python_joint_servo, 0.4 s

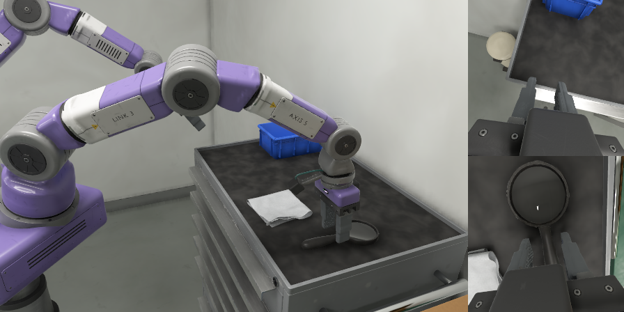R joints 68 42 10 63 -17 53 -10, 292 -700 33, 7 -7 -99, -71 -70 0, 45. L joints -41 56 0 84 -37 21 27, 512 -235 134, 43 -38 -82, -66 -76 0, 30. Torso joints 335. Camera -426 -787 547, 82 38 -44, 41 -91 -1
right.servo_j([1.186, 0.733, 0.168, 1.097, -0.299, 0.926, -0.175])
right.gripper.move(0.045)
left.servo_j([-0.709, 0.970, -0.008, 1.471, -0.644, 0.373, 0.475])
left.gripper.move(0.030)
torso.move(0.335)

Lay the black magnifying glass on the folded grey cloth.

right.servo_j([1.184, 0.775, 0.162, 1.075, -0.301, 0.904, -0.175])
left.servo_j([-0.709, 0.969, -0.009, 1.472, -0.644, 0.373, 0.475])
